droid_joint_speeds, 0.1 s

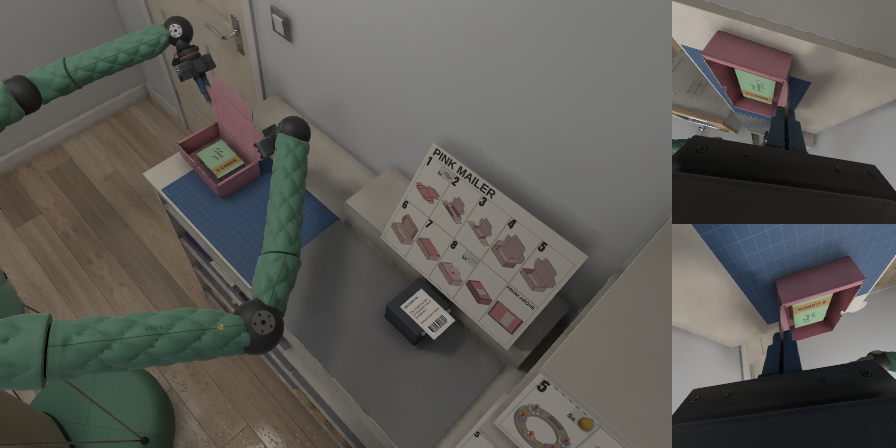R joints 66 30 -62 82 99 -75 -45, 898 -29 141, -6 66 -75, -100 1 9, 2. L joints 60 40 -49 77 102 -88 -61, 907 254 140, -9 -65 -75, 100 -4 -9, 2. Torso joints 735. Base. Camera 364 -914 1253, 38 41 -83, 73 -68 0

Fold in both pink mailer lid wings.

[0.03, 0.17, -0.13, 0.30, -0.16, 0.39, 0.61, 1.00, -0.12, 0.16, 0.06, 0.33, -0.09, 0.35, 0.55, 1.00, -0.006, 0.000, 0.000, 0.00]
